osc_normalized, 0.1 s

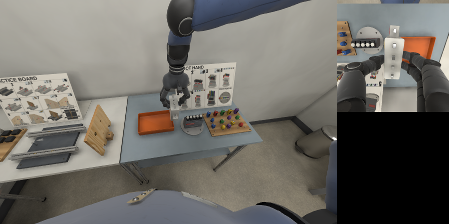R 554 15 205, 0 2 -100, -17 98 2, 36, tips 0 -29 176, 15 29 178, -15 29 178. Base. Camera 134 4 613, 65 6 -75, 9 -100 0

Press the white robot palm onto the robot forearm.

[-0.005, -0.034, 0.006, 0.002, 0.000, -0.109, 0.72, 0.000, 0.000, 0.000, 0.000, 0.000, 0.000, 0.000, 0.000, 0.000, 0.000, 0.000, 0.000]
